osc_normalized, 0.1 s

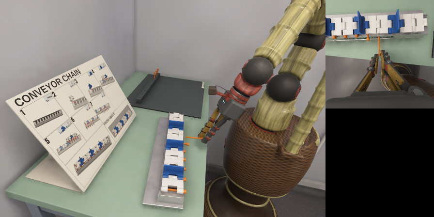R 309 343 59, 36 9 -93, 23 -97 0, 8. Camera 310 915 485, 24 -83 -51, -95 -32 6

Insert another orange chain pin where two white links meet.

[0.007, -0.001, -0.002, 0.000, 0.000, 0.000, 0.99]
